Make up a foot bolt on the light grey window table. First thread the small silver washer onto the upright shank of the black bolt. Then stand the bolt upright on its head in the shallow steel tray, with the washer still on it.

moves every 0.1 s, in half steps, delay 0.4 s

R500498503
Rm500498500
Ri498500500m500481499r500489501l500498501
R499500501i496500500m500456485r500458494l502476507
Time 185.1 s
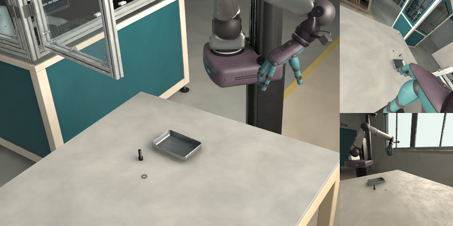C532 R572677563500600500401500485096t515488623i521606624m504606625r487607622l472604602e533604626

Ri495500500m502445462r502436467l506446496
R499500501m502458456r503449447l507439468
Ri498500500m502482468r502476456l505461455
Rl501489465
Rm500499494l500501483
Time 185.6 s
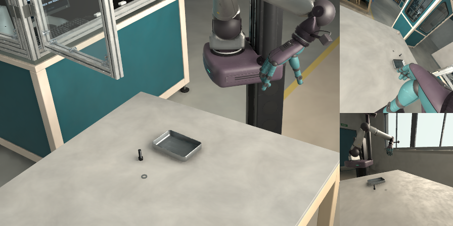C532 R572677563500600500401500485081t515488623i517606624m504562610r488563614l474578609e533604626

Rt500501500i500499500m500500496r500501495
R487504499500502500500t500511501i500489501
R466512494500504500500t500514501i500488501l501500499
R439524487500508500500t500514499i499485495
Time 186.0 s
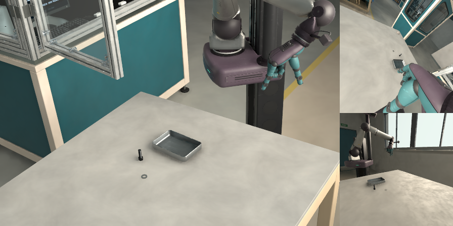C532 R572677563500600500401500485072t515488623i516605624m506544578r490539570l478539564e533604626

R415532482500512500500t500511493i500486488
R397540481500516500500t500513485i500486483
R383546478500520500500t500511485i501490488
R373548477500524500500t501511489i501490494
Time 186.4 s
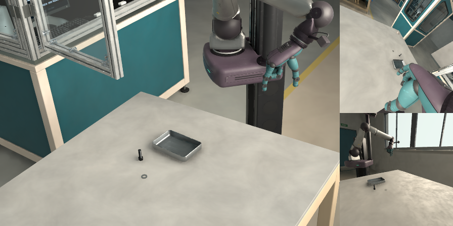C532 R568679562500600500401500487051t515501624i515591624m506544575r490540566l479539560e532604626

R369548472499526499500t501511495i501490499
R369548469497528500500t501508498i501495500
R367546471499528501500t501503499i501496500
R370546474499528501500
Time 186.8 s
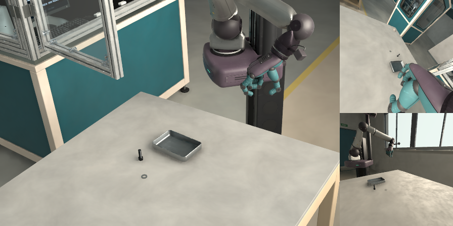C532 R550686558500600501400500497028t516516608i516575608m506544575r490540566l479539560e524606626

R369546478500528500500
R371548478500530500500t500503500
R374550475500530500500t499500500i500498499
R376552471499530501500t500504499i501494498m500500498r500500498l500500498
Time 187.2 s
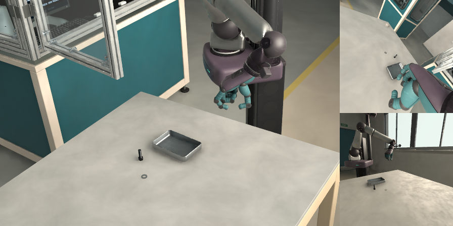C532 R528694553500600500401500513017t517523606i518568608m506544575r490540566l479539560e516610624

R379554468499528501500t500501499i500498499m500500499r500500499l500500499
R379556468499528501500t500505499i500496499m500500498r500500498l500500498
R381560468499526501500t500500501i499504501m500500501r500500501l500500501
R384564471499526501500
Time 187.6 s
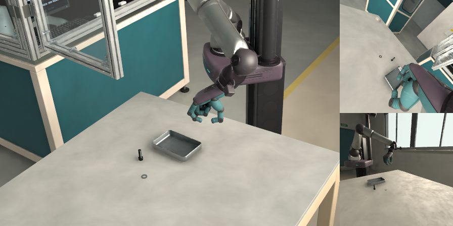C532 R508702549501600500404500529015t517525606i518565607m506544574r490540566l479539560e509617621

R386566475499524501500
R386568478500522500500
R387572479499520501500
R398574482499514501500
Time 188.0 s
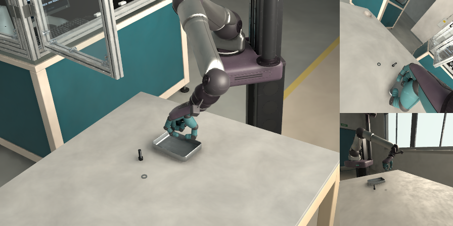C532 R488712543500600500410500543013t517527606i517566607m506544574r490540565l479539559e503628615

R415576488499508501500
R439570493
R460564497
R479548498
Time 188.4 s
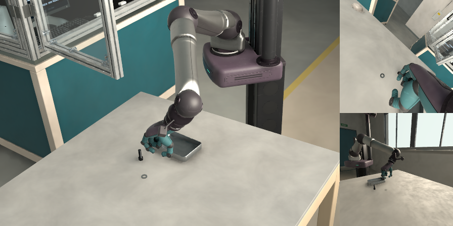C532 R469724539500600500416500554014t517526606i517568607m506544574r490540566l478539560e498642610

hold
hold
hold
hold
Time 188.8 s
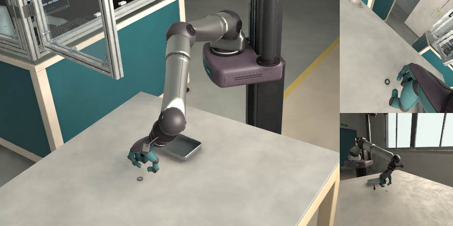C532 R461735538500600500416500555014t517526606i517568607m506544574r490540566l478539560e497653607

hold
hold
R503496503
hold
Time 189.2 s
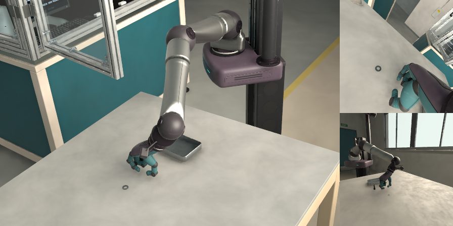C532 R461737538500600500416500555014t517526606i517568607m506544574r490540566l478539560e497654607

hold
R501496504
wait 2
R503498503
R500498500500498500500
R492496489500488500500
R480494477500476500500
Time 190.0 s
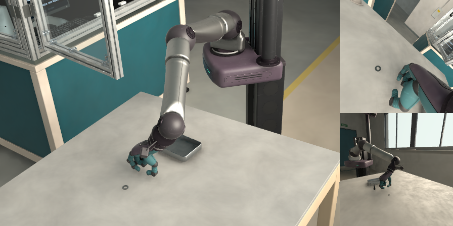C532 R461736538500600500416500555014t517526606i517568607m506544574r490540566l478539560e497653607

R472492472500466500500
R469494469500460500500e500500503
R468496473500456500500
R468498473499454501500
R466500472499454501500
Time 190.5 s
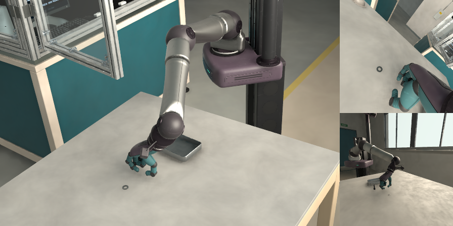C532 R459736535500600500412500548014t517526606i517568607m506544574r490540566l478539560e496654607

R468502470499456501500
R468502470499466501500
R472504474500476500500
R480502483
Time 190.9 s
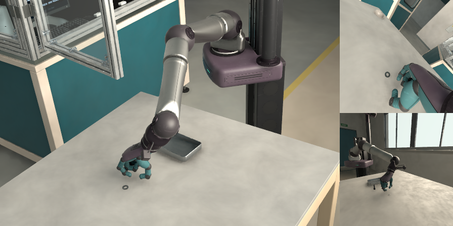C532 R453736531500600500403500526014t517526606i517568607m506544574r490540566l478539560e495653609

hold
hold
hold
R501498504
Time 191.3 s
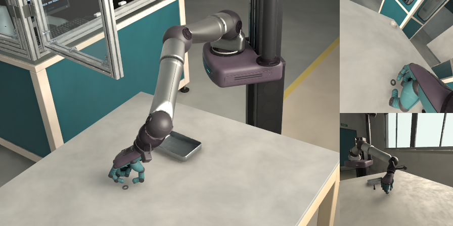C532 R448736526500600501400500507014t517526606i517568607m506544574r490540566l478539560e494656608

R499502510499500501500
R494506514
R494514514497500500500
R496518513
R499518507
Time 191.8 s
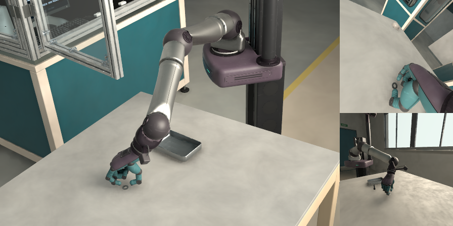C532 R447737525500600501400500506014t517526606i517568607m506544574r490540566l478539560e494657608

R501514504
R503508503
hold
hold
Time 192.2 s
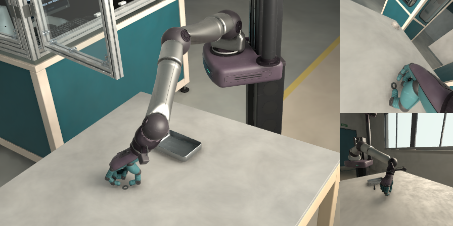C532 R446739526500600499400500506014t517526606i517568607m506544574r490540566l478539560e492656610

hold
Rt501505500i501495500
hold
hold
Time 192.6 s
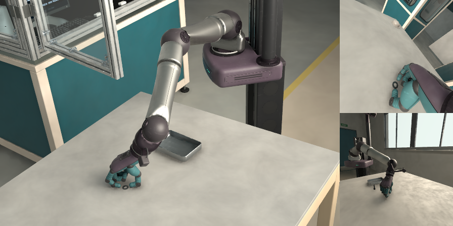C532 R446741527500600499400500506014t517526606i517568607m506544574r490540566l478539560e492657609

Rt500502500i500495500
hold
Rt500502500i500495501
Rt500500499i500499499
Rt501504497i501496497m500500498r500500498l500500498
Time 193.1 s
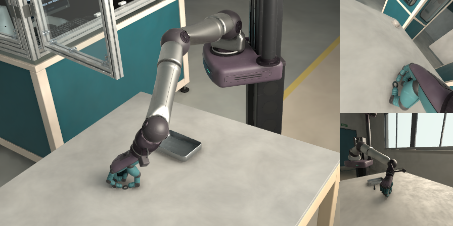C532 R446741527500600499400500506007t518531607i518563607m506544574r490540566l478539560e492657609

Rt501507495i502493495m500500497r500500497l501500497
Rt501508496m500500497
Rt501509496i502490496m500500497r500500497l501501497
Rm500500497r500500497
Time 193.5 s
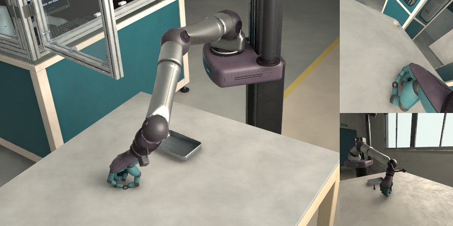C532 R446741527500600499400500506006t517531607i518560608m506544574r490540566l478539560e492657609

Rm500500497l500500498
Rm500500497r500500497l500500498
hold
Rm500500497r500501497l500501498
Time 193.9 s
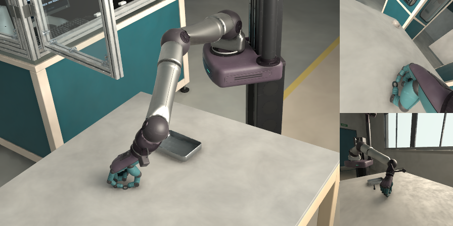C532 R446741527500600499400500506005t518532606i519561608m506544570r490540562l479540556e492657609

hold
R503496503m500500497r500501498l500501498
R503490503
R503482503
R504470504m500501499r500501499
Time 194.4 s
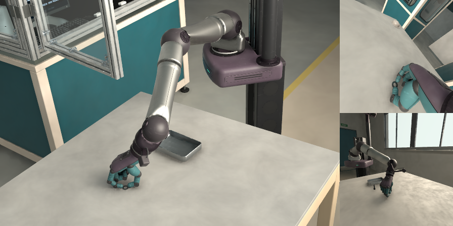C532 R446741527500600499400500506005t518532607i519561608m506544566r490540558l478541553e492657609

R504462507
R506456511
R506456517r499502499
R506456523
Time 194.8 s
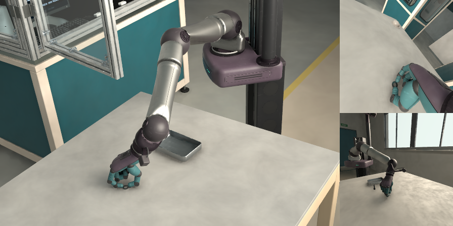C532 R446739527500600499400500506005t518532607i519560608m506544563r490541557l478541551e492655610

R506464523
R504476516
R503488509
hold
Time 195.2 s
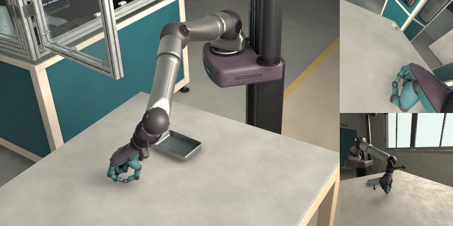C532 R447733528500600499400500506006t518532607i519560608m506545563r490543556l478542551e491649612

hold
R506488520497512497500
R511480537494524491500
R515476550493534487500
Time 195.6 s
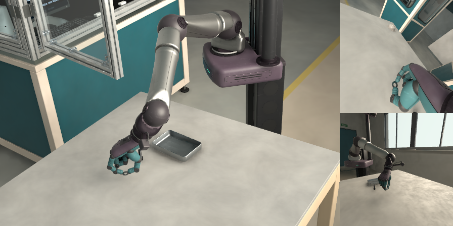C532 R447729530500600499400500506006t518532607i519560608m506545563r490543556l478542551e490646614

R517478551493540484500
R517484551492542483500
R518486550492542483500e490474524
R515490550490542482500
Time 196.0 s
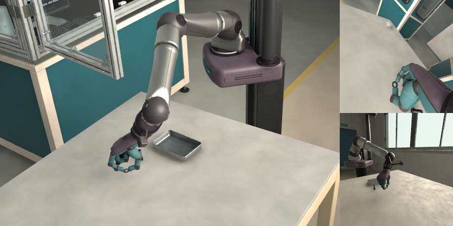C532 R449727534503600497401504516006t518532607i519560608m506545563r490543556l478542551e489643617

R512490550492542483500
R512492550492544483500
R511490551492544483500
R512494552490544482500
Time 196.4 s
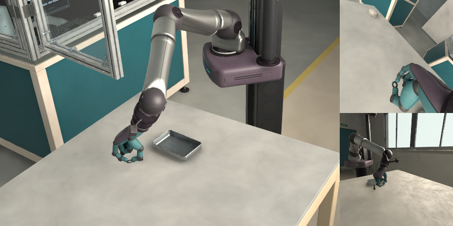C532 R451726541510599491407513535006t518532607i519560608m506545563r490543556l478542551e487639620

R514498554490542482500
R517504557490542482500
R518508558492542483500
R518516552494534486500t503509496i501490494
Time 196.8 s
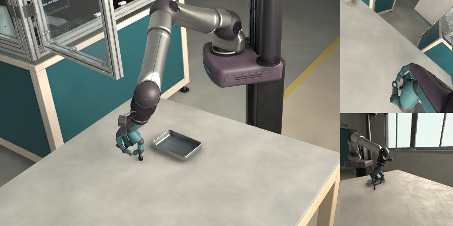C532 R453724549517597481422525558006t518532607i519560608m506545563r490543556l478542551e483635626

R514520543496526490500
R511518528
hold
hold
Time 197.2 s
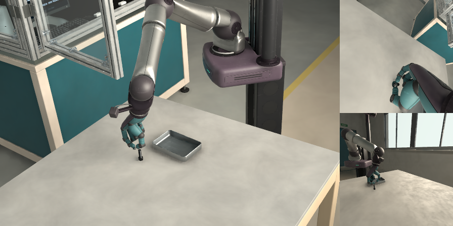C532 R456725558521594472440535572006t518532607i519560608m506545563r490543556l478542551e480631634

hold
hold
R501506504499498496500
R501512507499498493500
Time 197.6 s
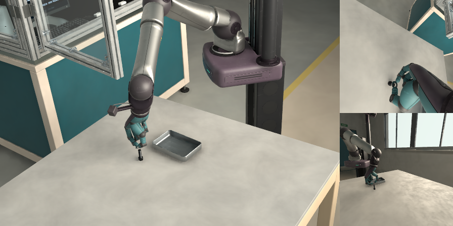C532 R457728561521593470446537575006t519531607i519560608m506545563r490543556l478542551e478631636

R501516507
R500512506
R501506501499500499500
R503502500
R504500499
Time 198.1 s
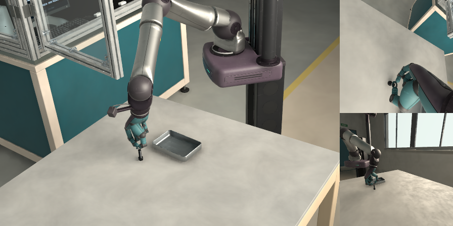C532 R457730562524592470446539575006t519531607i519560608m506545563r490543556l478542551e477632636

R506500497
R504500499504500504500
R503500500510500507500
R503500500518500513500
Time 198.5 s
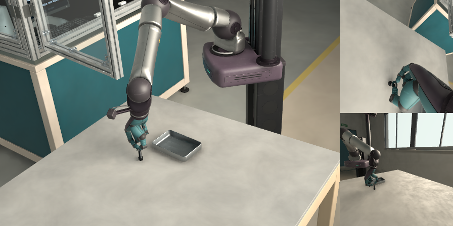C532 R457731562525592469447539575006t519531607i519560608m506545563r490543556l478542551e477633636

R503502500525500517500
R503504500530500521500
R503504500531500523500t500510495i501490495
R503502500523500517500
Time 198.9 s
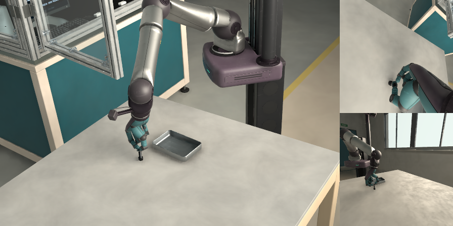C532 R458731561522594473445534576006t519531607i519560608m506545563r490543556l478542551e478634633

hold
hold
R501498504501500501500
hold
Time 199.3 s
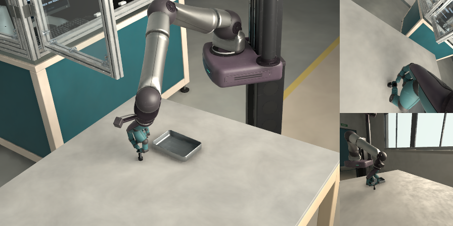C532 R457732561511599489442515580006t519531607i518560608m506545563r490543556l478542551e484637625

hold
R503504500507500510500
R504510499513500516500
R506516497515500518500
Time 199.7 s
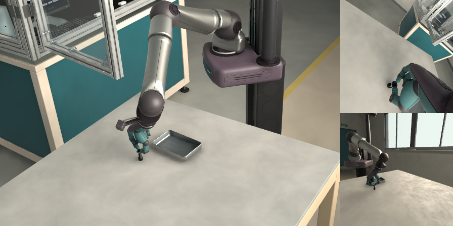C532 R457732562509599491442513581006t519531607i518560608m506545563r490543556l478542551e484638623

R506518500513500513500
R503518503
R501514504504500504500
R500512503
